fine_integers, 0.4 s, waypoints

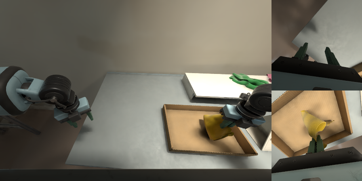R 361 -418 130, 0 0 -100, -32 -95 0, 3. L 376 243 153, 0 0 -100, 50 -87 0, 60. Base. Head 0 46. Camera 165 0 571, 70 0 -72, 0 -100 0
36141,-41796,13033,31001,-5051,-33,346,37594,24291,15252,30360,8050,46,5966,0,0,0,-9,7978

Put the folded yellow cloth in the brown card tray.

40595,-39776,10197,31232,-3427,-5,0,37609,24295,15253,30358,8048,44,5966,3,9,0,-13,7980
